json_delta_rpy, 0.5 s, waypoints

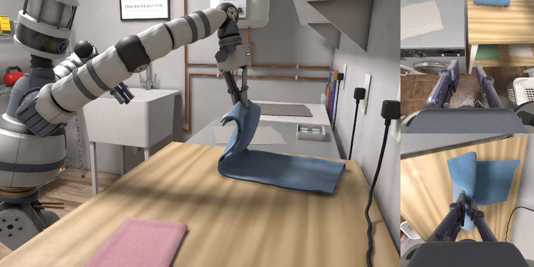R 523 -406 178, 12 -20 -97, 53 -82 24, 8. L 296 16 143, 47 -49 -73, -72 -70 0, 37. Camera 35 -1125 322, 43 86 -26, 89 -45 1

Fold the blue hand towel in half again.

{"right": {"position": {"x": 22.2, "y": -15.0, "z": -14.9}, "rotation": {"roll": -17.9, "pitch": -10.9, "yaw": -0.7}, "grip": 0.05}, "left": {"position": {"x": -0.2, "y": 0.0, "z": 0.2}}}
